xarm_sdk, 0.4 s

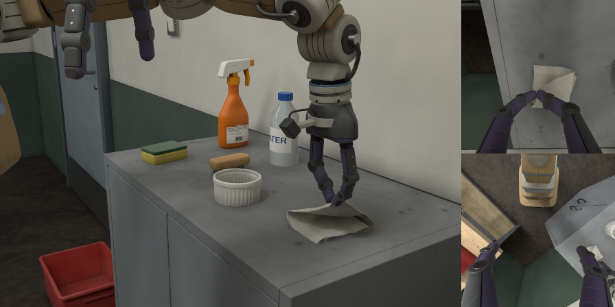R 346 13 307, 0 0 -100, 0 100 0, 126, tips 0 -74 146, 0 74 147. L 549 302 73, 7 7 -99, -73 69 0, 0, tips 0 5 147, 0 -10 148. Camera 561 -423 349, -22 93 -28, 97 23 0
right.set_servo_cartesian([346.5, 12.5, 307.4, -179.9, -0.1, 180.0])
right.set_gripper_position(850)
right.move_thumb(0.0, -74.4, 146.1)
right.move_index(0.0, 73.6, 146.7)
left.set_servo_cartesian([548.6, 302.4, 72.7, -179.9, 5.8, -133.5])
left.set_gripper_position(0)
left.move_thumb(0.0, 4.6, 147.4)
left.move_index(0.0, -9.6, 148.1)

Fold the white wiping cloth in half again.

right.set_servo_cartesian([346.3, 12.6, 307.3, -179.8, -0.1, 180.0])
left.set_servo_cartesian([545.3, 299.9, 65.9, -179.9, 5.9, -133.4])
left.set_gripper_position(1)
left.move_thumb(0.0, -7.0, 141.8)
left.move_index(0.0, 6.9, 140.4)
